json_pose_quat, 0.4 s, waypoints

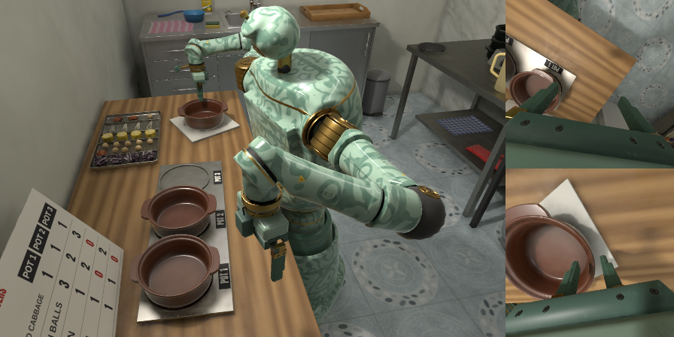R 168 -615 97, 1 5 -100, -19 -98 -5, 38. L 399 421 253, 0 0 -100, 0 100 0, 110. Base. Camera 613 823 794, -35 -72 -60, -89 45 -1
{"right": {"position": [0.168, -0.615, 0.097], "rotation": [0.027, -0.995, 0.097, -0.002], "gripper": 0.038}, "left": {"position": [0.399, 0.421, 0.253], "rotation": [0.000, 0.001, -1.000, 0.001], "gripper": 0.110}, "base": [0.000, 0.000, 0.000]}

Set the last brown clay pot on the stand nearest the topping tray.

{"right": {"position": [0.169, -0.612, 0.050], "rotation": [0.024, -0.995, 0.097, -0.002]}, "left": {"position": [0.400, 0.421, 0.253]}}
